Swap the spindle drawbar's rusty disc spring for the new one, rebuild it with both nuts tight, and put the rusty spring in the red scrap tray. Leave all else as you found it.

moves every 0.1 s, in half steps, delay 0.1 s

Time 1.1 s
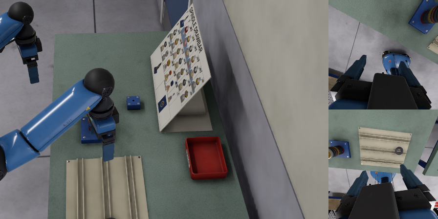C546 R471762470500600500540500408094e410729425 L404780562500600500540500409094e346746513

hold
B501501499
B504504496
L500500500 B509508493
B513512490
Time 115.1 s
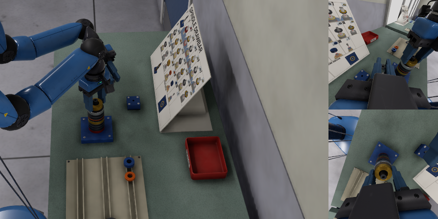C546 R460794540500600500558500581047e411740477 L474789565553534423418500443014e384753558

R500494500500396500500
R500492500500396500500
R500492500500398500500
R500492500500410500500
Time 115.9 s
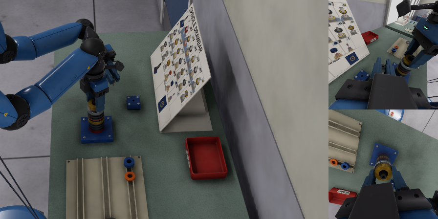C546 R460794541500600500437500578047e411740477 L474789565553534423418500443014e384753558

hold
R500494500500500500514
R500494500500500500512
hold
hold
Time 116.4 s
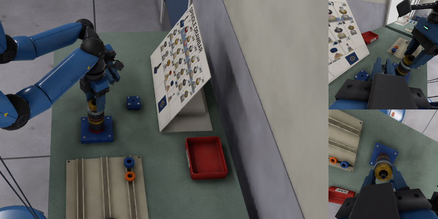C546 R460794541500600500436500577056e411740477 L474789565553534423418500443014e384753558

R497502497498508501500
R499502498498522501500
R500500500500544500500
R499498498500576500500
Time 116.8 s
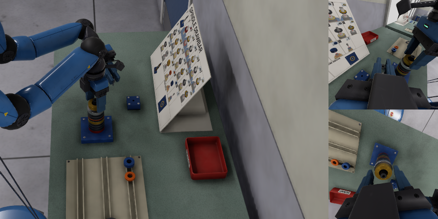C546 R460794541500600499442500582059e411740477 L474789565553534423418500443014e384753559

R499500498500596500500
R499500498500602500500
R499500498500604500500
R500500500500604500500
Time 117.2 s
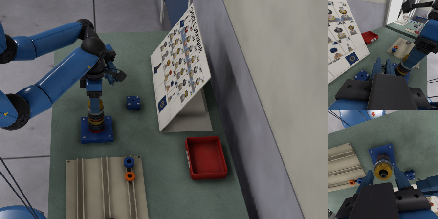C546 R460794540500600500505500600059e411740477 L474789565553534423418500443014e384753559

R500500500500602500500
R500500500500604500500
R500500500500604500500
R499500498500602500500
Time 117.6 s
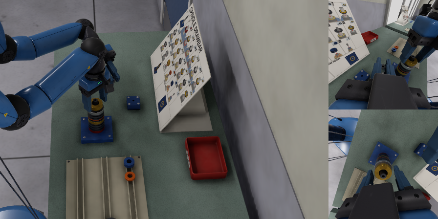C546 R460794540500600500575500566059e411740477 L474789565553534423418500443014e384753558

R499500498500602500500
R500500500500604500500
R500500500500604500500
R500498500500604500500
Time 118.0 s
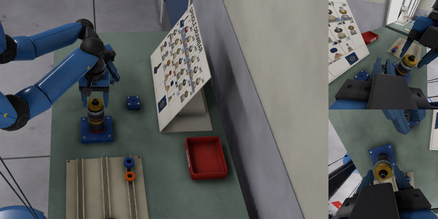C546 R459794540500600500600500493059e411740477 L474789565553534423418500443014e384753558

R499498498500604500500
R499500498500604500500
R500502500501604502500
R500500500501602502500
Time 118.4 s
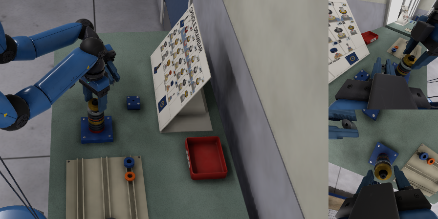C546 R459794540500600500565500424059e411740477 L474789565553534423418500443014e384753558

R500500500500602500500
R500500500500604500500
R500500500500604500500
R499498498500604500500
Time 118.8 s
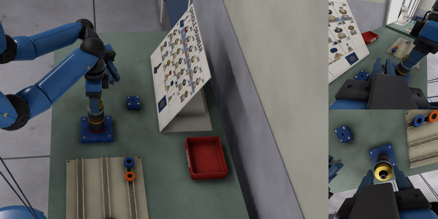C546 R459794540500600500492500400059e411740477 L474789565553534423418500443014e384753558

R499500498500602500500
R500500500500602500500
R498500501500604500500
R498500501500604500500
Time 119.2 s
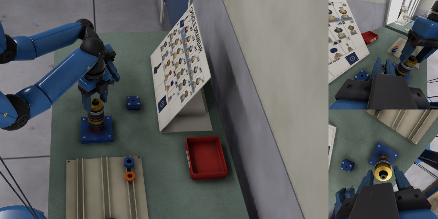C546 R459794541500600500424500436059e411740477 L474789565553534423418500443014e384753558

R500500500500604500500
R500498500500604500500
R500500500500590500500
R500500500500562500500
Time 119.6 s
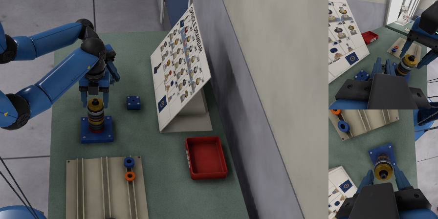C546 R459794541500600500400500500059e411740477 L474789565553534423418500443014e384753558

R500498500500536500500
R499498498500516500500
hold
hold
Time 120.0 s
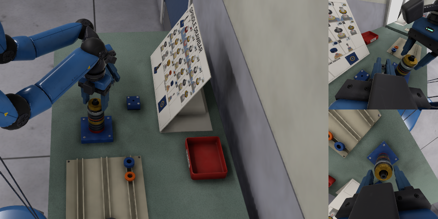C546 R460794541500600500409500541059e411740477 L474789565553534423418500443014e384753558

R500500500500500500460
R500500500500500500460
R500498500500498500460
hold
R500500500502500499460
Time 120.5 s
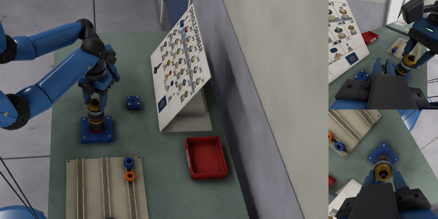C546 R460794541500600500409500541048e411740477 L474789565553534423418500443014e384753558

R500500500502500499490
R500500500500494500490
R500498500499478498490
R500498500499454498500
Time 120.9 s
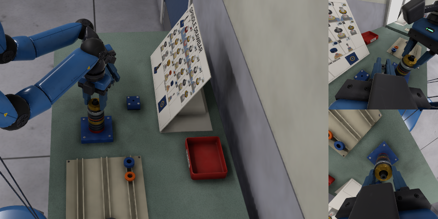C546 R460794541500600500407500537047e411740477 L474789565553534423418500443014e384753558

R500500500500424500500
R501500502500404500500
R500498500500398500500
R500498500500396500500
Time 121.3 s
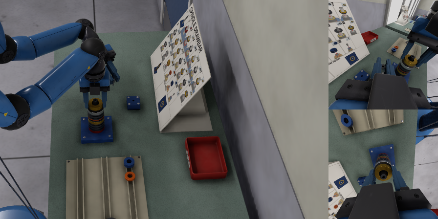C546 R459794541500600500403500478047e411740477 L474788565553534423418500443014e384753558

R500498500500396500500
R500498500502396499500
R500498500502398499500
R500496500500398500500
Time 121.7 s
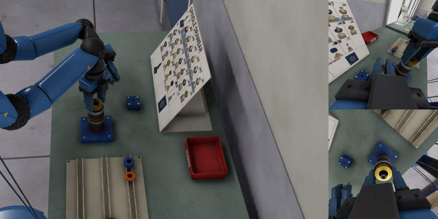C546 R459794541500600500448500415047e411740477 L474789565553534423418500443014e384753559

R500496500500396500500
R500496500500396500500
R500498500500396500500
R500500500500398500500
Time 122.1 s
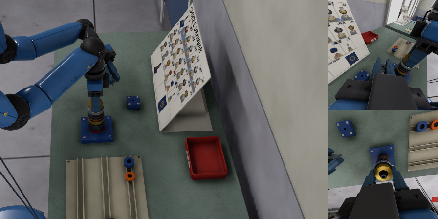C546 R459794540500600500524500403047e411740477 L474789565553534423418500443014e384753559

R499498498500398500500
R499498498500396500500
R500498500500396500500
R500498500500396500500
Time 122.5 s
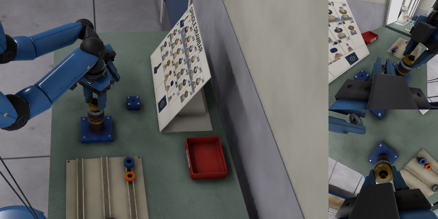C546 R459794540500600500586500449047e411740477 L474789565553534423418500443014e384753558

R500498500500398500500
R499498498500398500500
R499498498500396500500
R499498498500396500500
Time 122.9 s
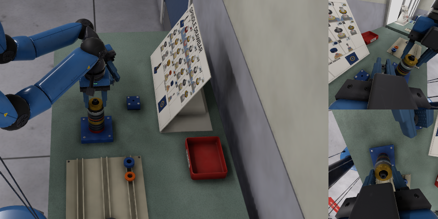C546 R459794540500600500597500525047e411740477 L474789565553534423418500443014e384753558

R500498500500396500500
R500498500500396500500
R500496500500398500500
R502496499502398499500
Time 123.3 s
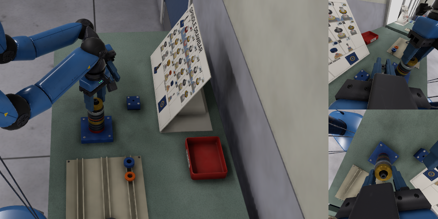C546 R460794540499600500550501587047e411740477 L474789565553534423418500443014e384753559

R500498497502396499500
R500498497500396500500
R500498500499396498500
R500498500500410500500
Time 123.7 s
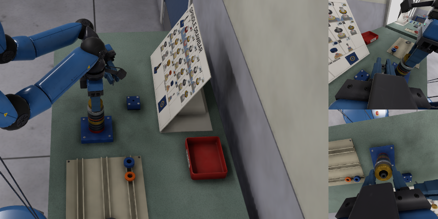C546 R460793540500600500473500596047e411740477 L474789565553534423418500443014e384753559

R500498500500436500500
R500498500500464500500
R500500500500486500500
hold
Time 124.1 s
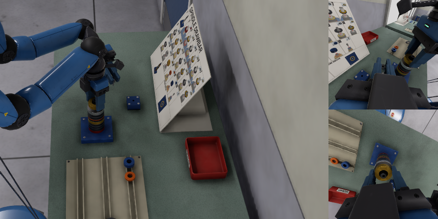C546 R460793541500600499436500577047e411740477 L474789565553534423418500443014e384753558

R500498500
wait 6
R500496500
R500494500
R500492500
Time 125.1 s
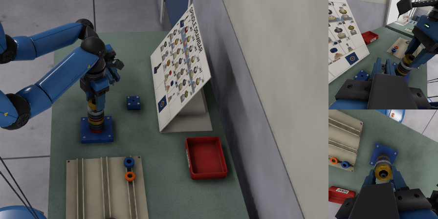C546 R460793541500600499436500577047e411740477 L474789565553534423418500443014e384753558

R500492500
hold
hold
R499498498
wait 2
R500492500
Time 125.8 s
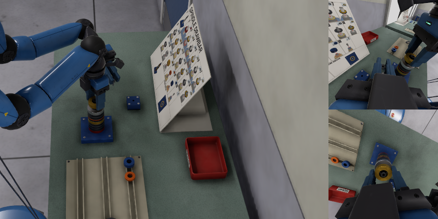C546 R460792541500600500436500577047e411740477 L474789565553534423418500443014e384753559

R500486500
R500482500
R500478500
R500476500500508500500
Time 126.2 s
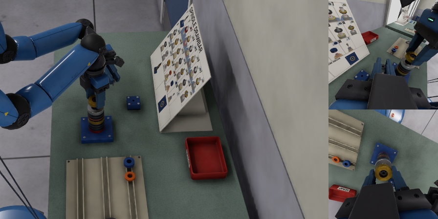C546 R460790541500600500436500577047e411739477 L474789565553534423418500443014e384753558

R498476501500516500500
R498478501500520500500
R499482498500522500500
R500488497500522500500
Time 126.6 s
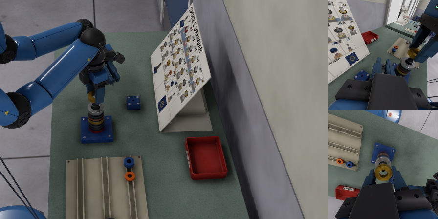C546 R460785541500600500445500583047e412739478 L474789565553534423418500443014e384753558

R500496497500522500500
R502498493500524500500
R502498487500526500500
R503498482500526500500
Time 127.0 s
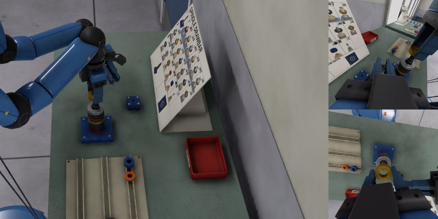C546 R460784540500600500460500592047e412739477 L474789565553534423418500443014e384753559

R503498479500528500500
R504498475500530500500
R506498471500530500500
R506498468500532500500
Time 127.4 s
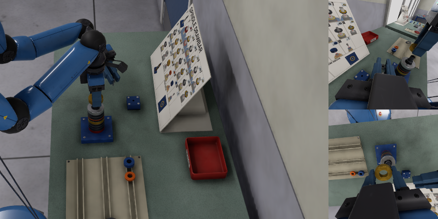C546 R461784535500600500481500598047e411741474 L474789565553534423418500443014e384753559

R504500465499534498500
R507500462497534500500
R510500460498534501500
R510502460500536500500
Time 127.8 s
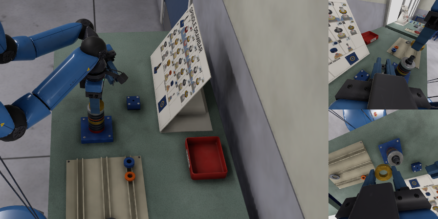C546 R462784527500600499507501600047e410744470 L474789565553534423418500443014e384753559

R509506455500536500500
R509512447500536500500
R513516438500538500500
R513522433500538500500
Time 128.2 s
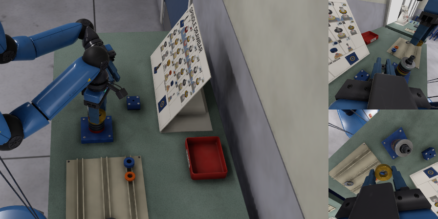C546 R464785517500600500534500594047e409747464 L474789565553534422418500443014e384753559

R515526429500536500500
R515530429500536500500
R514534431499536498500
R514536434499534498500
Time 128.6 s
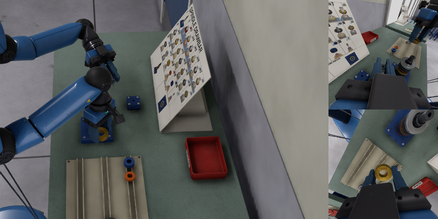C546 R467791501499600501559500580047e405750455 L474789565553534423418500443014e384753559

R513536436500534500500
R512536444500532500500
R512534453499530498500
R508534458497530500500
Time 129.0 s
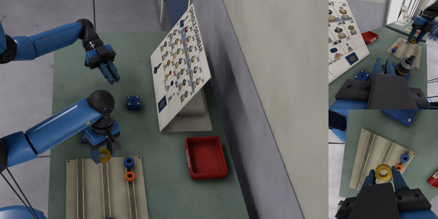C546 R470800488500600501578500562047e402753448 L474789565553534423418500443014e384753559

R505532466500528500500
R504530475500526500500
R505528482500526500500
R504526486500524500500
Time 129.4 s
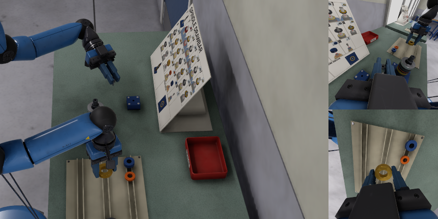C546 R472807480499600500590501544047e400753445 L474789565553534423418500443014e384753558

R501526492500524500500
R499528493500522500500
R502526493500520500500
R503526495500520500500
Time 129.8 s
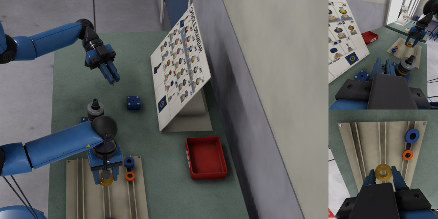C546 R472813478499600500596501528047e400753445 L474789565553534423418500443014e384753558

R502524496499520498500
R499522498499512498500
R497520500
R500514500
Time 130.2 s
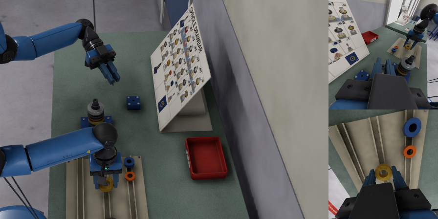C546 R472820477499600500599501514047e400753445 L474789565553534423418500443014e384753558

R499510498
R499508498
R497506500
hold
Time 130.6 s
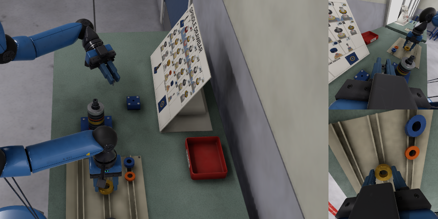C546 R472823476500600500599500514047e400753445 L474789565553534423418500443014e384753558

R500500500
R500500500
hold
hold
R500500500502500499515
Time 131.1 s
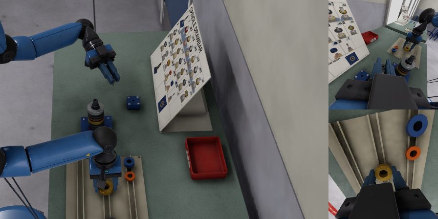C546 R472823477500600500599500514047e400753445 L474789565553534423418500443014e384753558

hold
hold
hold
hold
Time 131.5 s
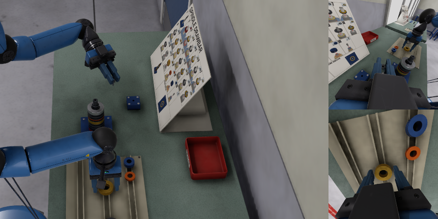C546 R472823477500600500599500514062e400753445 L474789565553534423418500443014e384753558

hold
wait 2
R499478498
R500456500
R498450501
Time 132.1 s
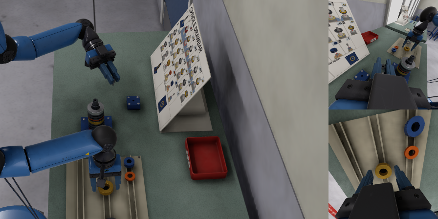C546 R472820476500600500599500514062e399754444 L474789565553534423418500443014e384753559

R497456505
R495456512
R493454522
R492452536
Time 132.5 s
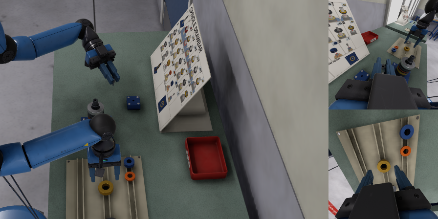C546 R472810478500600500599500514062e399754445 L474789565553534423418500443014e384753559

R490452546500500503506
R486452560
R483454571500500500511
R482454580
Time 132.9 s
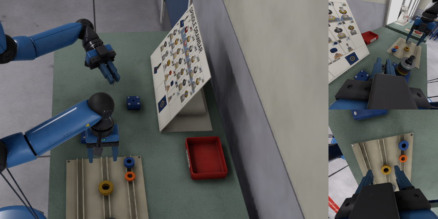C546 R469799490500600500599500514062e401753448 L474789565553534423418500443014e384753558

R481456588
R481462591
R481466588
R482472582
